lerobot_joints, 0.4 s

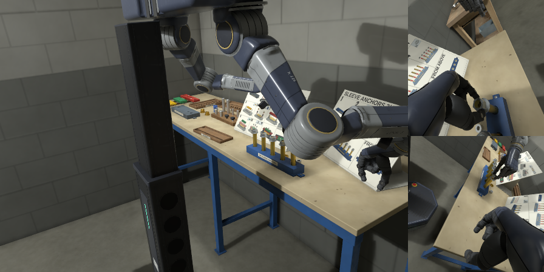R joints 84 50 -80 67 86 -90 -102, 376 -406 143, 0 0 -100, 14 99 0, 23, tips 16 20 124, 15 73 125, 7 43 74, -10 41 66, -21 39 60. L joints 28 46 -92 82 57 -47 -18, 433 -45 127, 0 1 -100, -32 95 1, 9, tips 15 -29 124, 16 -63 125, 7 -44 63, -10 -42 56, -22 -42 51. Torso joints 809. Base. Camera -358 -833 595, 42 83 -35, 87 -48 -8
{"right_j1.pos": 84.2, "right_j2.pos": 50.4, "right_j3.pos": -79.8, "right_j4.pos": 67.3, "right_j5.pos": 85.9, "right_j6.pos": -90.3, "right_j7.pos": -102.3, "right_grip.pos": 24, "right_thumb_x.pos": 15.5, "right_thumb_y.pos": 19.9, "right_thumb_z.pos": 124.1, "right_index_x.pos": 15.1, "right_index_y.pos": 73.0, "right_index_z.pos": 125.3, "right_middle_x.pos": 6.6, "right_middle_y.pos": 43.5, "right_middle_z.pos": 73.8, "right_ring_x.pos": -10.0, "right_ring_y.pos": 40.6, "right_ring_z.pos": 65.9, "right_little_x.pos": -21.5, "right_little_y.pos": 38.9, "right_little_z.pos": 59.7, "left_j1.pos": 27.5, "left_j2.pos": 46.0, "left_j3.pos": -92.3, "left_j4.pos": 81.8, "left_j5.pos": 56.9, "left_j6.pos": -47.3, "left_j7.pos": -18.2, "left_grip.pos": 10, "left_thumb_x.pos": 15.1, "left_thumb_y.pos": -29.5, "left_thumb_z.pos": 123.9, "left_index_x.pos": 15.8, "left_index_y.pos": -63.3, "left_index_z.pos": 124.8, "left_middle_x.pos": 6.6, "left_middle_y.pos": -44.5, "left_middle_z.pos": 63.1, "left_ring_x.pos": -9.7, "left_ring_y.pos": -41.8, "left_ring_z.pos": 55.9, "left_little_x.pos": -21.8, "left_little_y.pos": -41.9, "left_little_z.pos": 50.7, "t1.pos": 808.6, "forward.pos": 0.0, "left.pos": 0.0, "turn_left.pos": 0.0}

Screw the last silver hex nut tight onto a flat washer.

{"right_j1.pos": 84.2, "right_j2.pos": 50.4, "right_j3.pos": -79.8, "right_j4.pos": 67.3, "right_j5.pos": 85.9, "right_j6.pos": -90.3, "right_j7.pos": -102.3, "right_grip.pos": 24, "right_thumb_x.pos": 15.6, "right_thumb_y.pos": 19.9, "right_thumb_z.pos": 124.1, "right_index_x.pos": 15.4, "right_index_y.pos": 72.9, "right_index_z.pos": 125.3, "right_middle_x.pos": 6.6, "right_middle_y.pos": 43.5, "right_middle_z.pos": 73.9, "right_ring_x.pos": -10.1, "right_ring_y.pos": 40.7, "right_ring_z.pos": 65.9, "right_little_x.pos": -21.3, "right_little_y.pos": 38.9, "right_little_z.pos": 59.7, "left_j1.pos": 14.5, "left_j2.pos": 53.9, "left_j3.pos": -85.5, "left_j4.pos": 61.6, "left_j5.pos": 91.9, "left_j6.pos": -63.2, "left_j7.pos": -74.5, "left_grip.pos": 0, "left_thumb_x.pos": 16.3, "left_thumb_y.pos": -40.2, "left_thumb_z.pos": 121.2, "left_index_x.pos": 16.4, "left_index_y.pos": -53.9, "left_index_z.pos": 122.4, "left_middle_x.pos": 6.6, "left_middle_y.pos": -44.5, "left_middle_z.pos": 63.0, "left_ring_x.pos": -10.7, "left_ring_y.pos": -43.7, "left_ring_z.pos": 55.2, "left_little_x.pos": -21.5, "left_little_y.pos": -41.9, "left_little_z.pos": 50.5, "t1.pos": 808.5, "forward.pos": 0.0, "left.pos": 0.0, "turn_left.pos": 0.0}
